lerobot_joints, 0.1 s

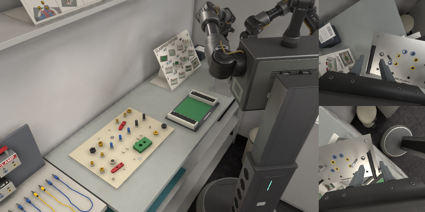R joints 115 -3 -121 107 -53 15 95, 444 -13 215, 0 1 -100, -97 -23 0, 44. L joints 105 0 -124 65 -52 18 -97, 678 47 217, 23 -13 -96, -96 -21 -20, 44. Torso joints 854. Base. Camera -872 630 1043, 77 -8 -63, -11 -99 0
{"right_j1.pos": 115.0, "right_j2.pos": -2.5, "right_j3.pos": -120.8, "right_j4.pos": 107.2, "right_j5.pos": -52.6, "right_j6.pos": 14.9, "right_j7.pos": 94.8, "right_grip.pos": 40, "left_j1.pos": 104.8, "left_j2.pos": 0.3, "left_j3.pos": -124.3, "left_j4.pos": 64.9, "left_j5.pos": -51.7, "left_j6.pos": 17.6, "left_j7.pos": -97.2, "left_grip.pos": 40, "t1.pos": 854.3, "forward.pos": 0.0, "left.pos": 0.0, "turn_left.pos": 0.0}

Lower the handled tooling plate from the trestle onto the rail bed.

{"right_j1.pos": 111.1, "right_j2.pos": -3.3, "right_j3.pos": -122.7, "right_j4.pos": 105.9, "right_j5.pos": -52.0, "right_j6.pos": 11.5, "right_j7.pos": 93.9, "right_grip.pos": 40, "left_j1.pos": 101.0, "left_j2.pos": -1.5, "left_j3.pos": -125.8, "left_j4.pos": 60.4, "left_j5.pos": -49.9, "left_j6.pos": 17.0, "left_j7.pos": -98.2, "left_grip.pos": 40, "t1.pos": 854.4, "forward.pos": 0.1, "left.pos": 0.0, "turn_left.pos": 0.0}
